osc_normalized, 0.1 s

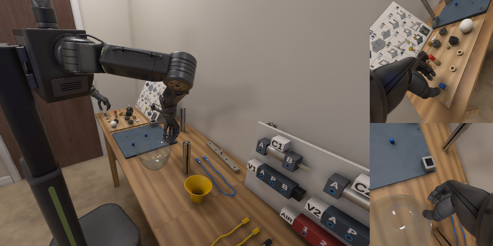R 384 -236 114, -47 -14 -87, 84 24 -49, 26, tips 13 20 104, 18 58 105, 3 58 105, -10 59 102, -23 61 92. L 385 489 61, 0 0 -100, -72 69 0, 28, tips 12 -19 105, 20 -60 105, 5 -60 105, -9 -34 56, -18 -33 49. Base. Camera -139 -853 590, 65 62 -44, 69 -72 2

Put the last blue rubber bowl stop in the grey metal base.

[-0.003, 0.002, -0.003, 0.000, 0.000, 0.000, 0.35, 0.000, 0.000, 0.000, 0.000, 0.000, 0.000, 0.000, 0.000, 0.000, 0.000, 0.000, 0.000, 0.000, 0.000, 0.000, -0.005, -0.001, -0.040, 0.000, 0.000, 0.000, 0.30, 0.000, 0.000, 0.000, 0.000, 0.000, 0.000, 0.000, 0.000, 0.000, 0.000, 0.000, 0.000, 0.000, 0.000, 0.000, 0.000, 0.000, 0.000]
